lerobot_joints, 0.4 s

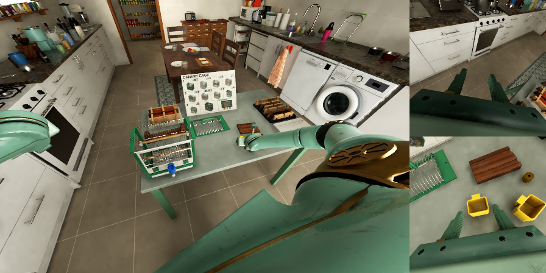R joints 31 65 -72 80 18 -42 -69, 443 -545 46, 56 -36 -75, -54 -84 0, 65. L joints 84 37 -86 97 62 -108 -55, 624 257 374, 71 41 -57, 50 -86 1, 50. Torso joints 439. Base. Head -33 47. Camera 103 -43 695, 57 -36 -74, -54 -84 0
{"right_j1.pos": 30.9, "right_j2.pos": 64.6, "right_j3.pos": -71.9, "right_j4.pos": 79.8, "right_j5.pos": 17.6, "right_j6.pos": -42.1, "right_j7.pos": -69.0, "right_grip.pos": 59, "left_j1.pos": 84.3, "left_j2.pos": 36.9, "left_j3.pos": -86.3, "left_j4.pos": 96.7, "left_j5.pos": 62.1, "left_j6.pos": -108.1, "left_j7.pos": -54.5, "left_grip.pos": 45, "t1.pos": 438.8, "forward.pos": 0.0, "left.pos": 0.0, "turn_left.pos": 0.0, "pan.pos": -32.5, "tilt.pos": 47.4}

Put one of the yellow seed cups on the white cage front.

{"right_j1.pos": 32.8, "right_j2.pos": 58.5, "right_j3.pos": -73.0, "right_j4.pos": 67.6, "right_j5.pos": 15.9, "right_j6.pos": -34.6, "right_j7.pos": -73.1, "right_grip.pos": 59, "left_j1.pos": 84.3, "left_j2.pos": 37.0, "left_j3.pos": -86.3, "left_j4.pos": 96.7, "left_j5.pos": 62.1, "left_j6.pos": -108.1, "left_j7.pos": -54.5, "left_grip.pos": 45, "t1.pos": 438.8, "forward.pos": 0.0, "left.pos": 0.1, "turn_left.pos": 0.0, "pan.pos": -32.5, "tilt.pos": 47.4}
